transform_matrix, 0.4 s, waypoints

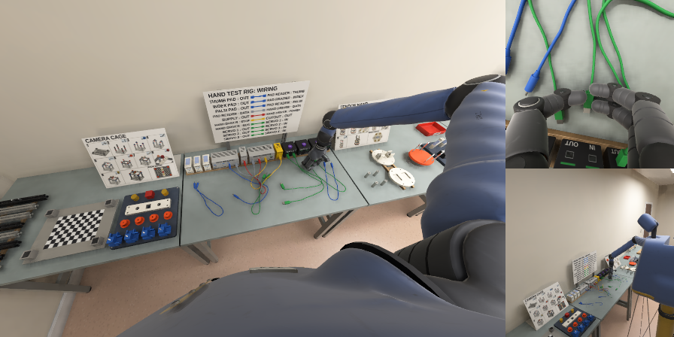R 714 -532 10, 0 1 -100, -21 98 1, 5, tips 0 -16 159, 15 8 158, -15 14 160. Base. Head -12 52. Camera 130 -25 867, 60 -12 -79, -21 -98 0
matrix: -0.978 -0.210 0.004 0.714 -0.210 0.978 0.008 -0.532 -0.006 0.007 -1.000 0.010; gripper: 0.005; thumb: 0.000 -0.016 0.159; index: 0.015 0.008 0.158; middle: -0.015 0.014 0.160
base: 0.000 0.000 0.000
head: -0.208 0.907

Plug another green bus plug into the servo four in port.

matrix: -0.978 -0.210 0.004 0.714 -0.210 0.978 0.008 -0.534 -0.005 0.007 -1.000 0.031; gripper: 0.000; thumb: 0.000 -0.009 0.155; index: 0.015 0.006 0.157; middle: -0.015 0.006 0.157
